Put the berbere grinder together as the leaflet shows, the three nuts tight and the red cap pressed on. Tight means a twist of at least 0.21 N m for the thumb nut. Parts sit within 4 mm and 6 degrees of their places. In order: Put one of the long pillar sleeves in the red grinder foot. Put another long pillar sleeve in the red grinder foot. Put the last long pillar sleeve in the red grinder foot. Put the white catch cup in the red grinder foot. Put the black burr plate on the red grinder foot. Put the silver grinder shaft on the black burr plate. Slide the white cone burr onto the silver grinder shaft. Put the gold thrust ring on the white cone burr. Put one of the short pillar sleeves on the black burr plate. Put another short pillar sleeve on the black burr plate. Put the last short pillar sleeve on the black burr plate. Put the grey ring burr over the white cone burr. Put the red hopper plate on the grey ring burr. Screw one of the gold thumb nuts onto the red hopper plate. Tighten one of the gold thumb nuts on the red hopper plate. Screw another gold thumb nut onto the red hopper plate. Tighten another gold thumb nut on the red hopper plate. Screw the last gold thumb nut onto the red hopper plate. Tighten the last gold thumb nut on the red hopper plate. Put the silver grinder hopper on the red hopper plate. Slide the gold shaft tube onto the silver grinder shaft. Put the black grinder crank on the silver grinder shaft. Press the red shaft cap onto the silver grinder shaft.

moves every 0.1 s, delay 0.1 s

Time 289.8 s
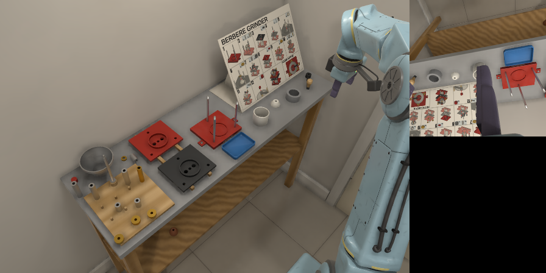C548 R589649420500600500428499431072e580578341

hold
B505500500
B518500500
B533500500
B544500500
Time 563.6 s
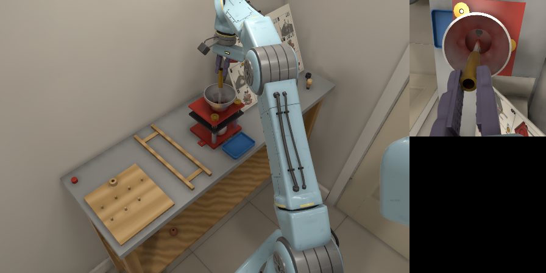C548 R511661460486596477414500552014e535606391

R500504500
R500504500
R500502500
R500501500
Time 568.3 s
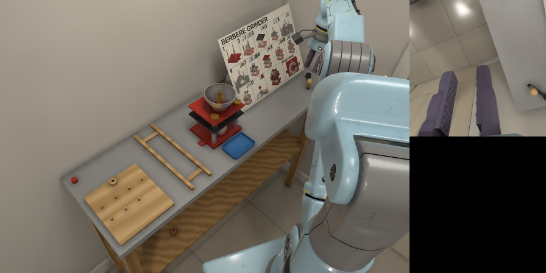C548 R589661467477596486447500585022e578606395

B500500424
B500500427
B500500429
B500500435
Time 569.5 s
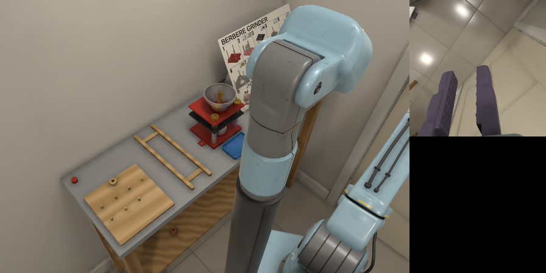C548 R665661434473596499495500600022e621606377

hold
R497500506500503501500
R492501513500505503500
R487506522500508505500
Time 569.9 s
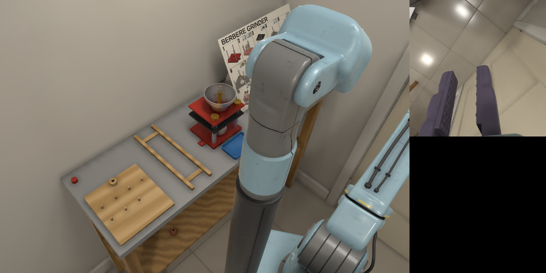C548 R664660435473596499497500600022e621607377

R484510528500512506500
R481515533501514507500
R479517536502515508500
R478519539502515508500
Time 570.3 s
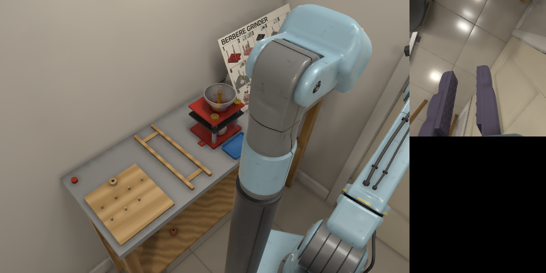C548 R658665446465594504513500599022e621613383

R478520539502516508511
R478519538503516508500
R478520539504516508500
R479521539504515507500
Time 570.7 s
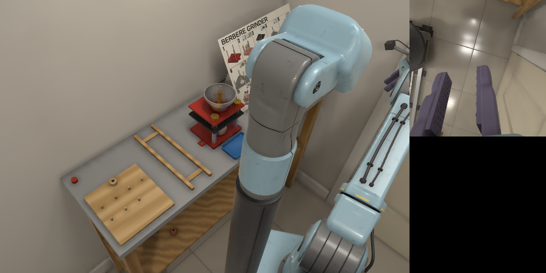C548 R648673463456589516536501593033e620622390

R480521539505515507500
R479521540505516507500
R480521539505516507500
R480521539506516506500
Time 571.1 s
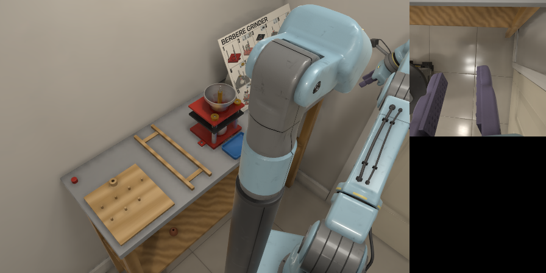C548 R638682480453582532557501582033e617629397

R481521538507516505500
R480522538507516505500
R480523539507516505500
R481523540507516505500
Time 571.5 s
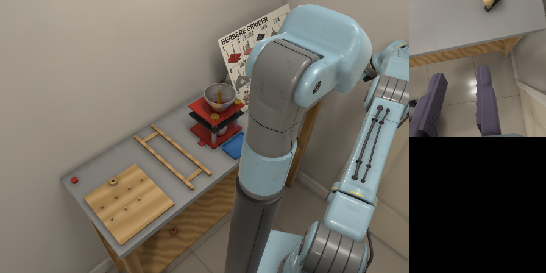C548 R630692497456575550575500566033e613635402

R481523539507516504500
R481524539508515504500
R482524538508515503500
R485523533507514502500
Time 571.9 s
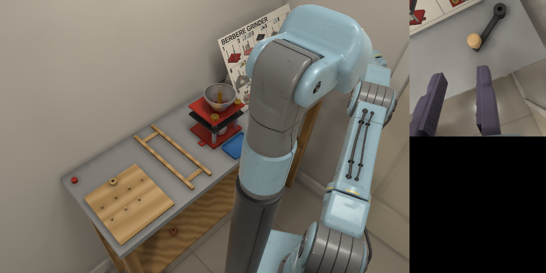C548 R621702514464566566588501547033e607646409

R487520528507512502500
R491517520505508501500
R495513512503505500500
R498506505
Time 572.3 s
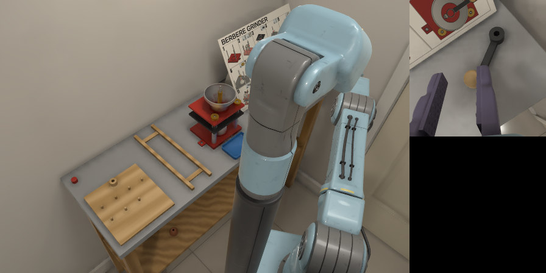C548 R615712526474559577595500532033e601658413

hold
hold
hold
R501505501500501500500
